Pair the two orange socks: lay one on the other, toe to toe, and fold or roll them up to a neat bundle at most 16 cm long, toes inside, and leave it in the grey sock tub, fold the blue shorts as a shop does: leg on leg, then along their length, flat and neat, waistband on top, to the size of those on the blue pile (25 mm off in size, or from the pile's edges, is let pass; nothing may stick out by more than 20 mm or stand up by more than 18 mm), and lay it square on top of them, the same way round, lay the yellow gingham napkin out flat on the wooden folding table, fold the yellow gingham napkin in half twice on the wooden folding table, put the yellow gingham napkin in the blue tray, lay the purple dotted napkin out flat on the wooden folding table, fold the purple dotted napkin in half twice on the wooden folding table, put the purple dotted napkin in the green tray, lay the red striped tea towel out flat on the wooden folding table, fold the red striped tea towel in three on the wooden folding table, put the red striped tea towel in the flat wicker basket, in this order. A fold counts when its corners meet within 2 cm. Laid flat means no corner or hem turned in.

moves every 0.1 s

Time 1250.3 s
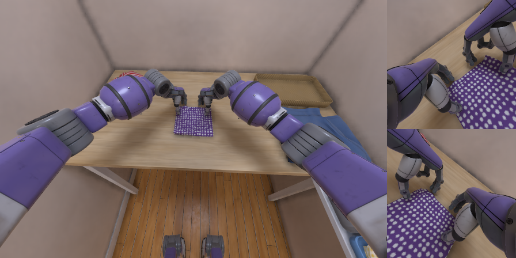C554 R512620368489599492473504596060t515510625i524584626m506585625r490540566e569571287 L485620369511599493474496403060t515490624i524416625m506416626r490460566e427563291 E500554

R499500506504503500500 L502500506504498499500
R500500504503502500500 L501500504503499500500
hold
hold
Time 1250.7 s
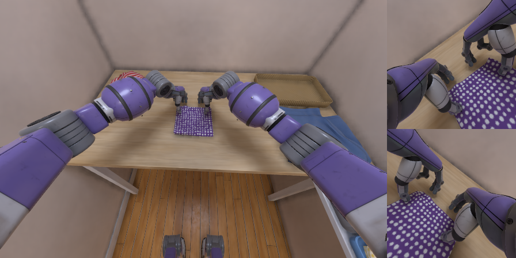C554 R512620370488599497476500597060t515509625i524584626m506585625r490540566e569572287 L486620371512599497476500403060t515491624i524416625m506416626r490460566e428563290 E500554

hold
hold
hold
R500500499
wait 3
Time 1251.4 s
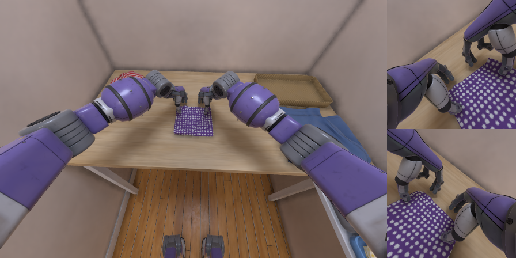C554 R512620369488599497476500597060t515509625i524584626m506585625r490540566e569572287 L486620371512599497476500403060t515491624i524416625m506416626r490460566e428563290 E500554

L499501502502500499500
L497503504504500499500
L496504505505499499500
L497503504504499499500
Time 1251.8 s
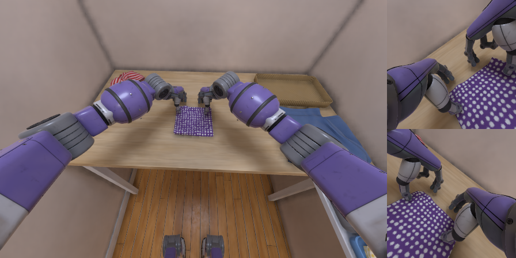C554 R512620369488599497476500597060t515509625i524584626m506585625r490540566e569572287 L485621373513599502477506403060t515491624i524416625m506416626r490460566e427565289 E500554

L498504503
L499504502
L500504501
L500503501
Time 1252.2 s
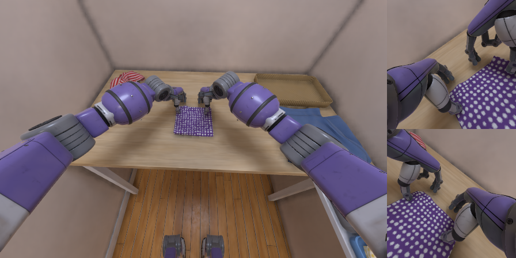C554 R512620369488599497476500597060t515509625i524584626m506585625r490540566e569572287 L484623374513599503477506403060t515491624i524416625m506416626r490460566e427565289 E500554

L500502500
hold
L500500500
hold
R500501500
L500500501
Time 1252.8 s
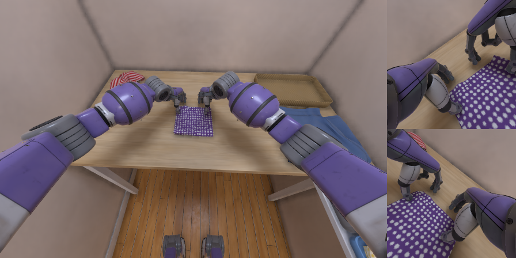C554 R512620369488599497476500597060t515509625i524584626m506585625r490540566e569572287 L484623374513599503477506403060t515491624i524416625m506416626r490460566e428566289 E500554

L500500502
L500500503
L500500503
L500500502
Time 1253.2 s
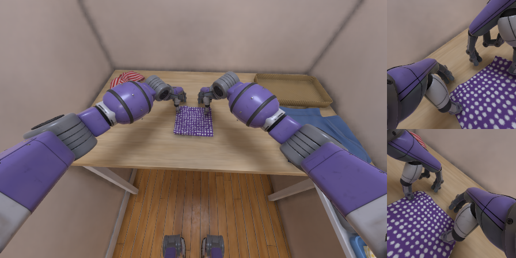C554 R512620369488599497476500597060t515509625i524584626m506585625r490540566e569572287 L484623375513599503477506403060t515491624i524416625m506416626r490460566e428565290 E500554

L500500502
hold
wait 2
L500500501
L500500503
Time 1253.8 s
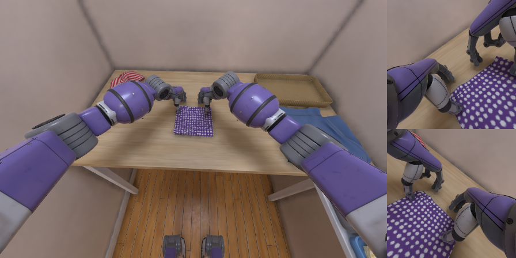C554 R512620369488599497476500597060t515509625i524584626m506585625r490540566e569572287 L484623376513599503477506403060t515491624i524416625m506416626r490460566e429565290 E500554

L501500504
L501500503
L501500503
L500500503
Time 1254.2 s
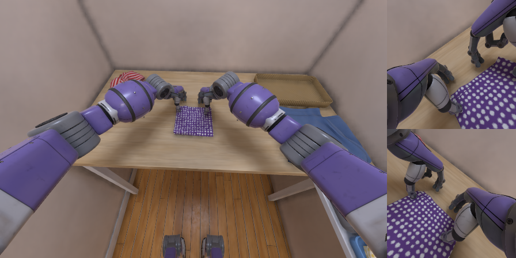C554 R512620369488599497476500597060t515509625i524584626m506585625r490540566e569572287 L485623377513599503477506403061t515491624i524416625m506416626r490460566e431565291 E500554

L500500503
L500499503
hold
L500500501
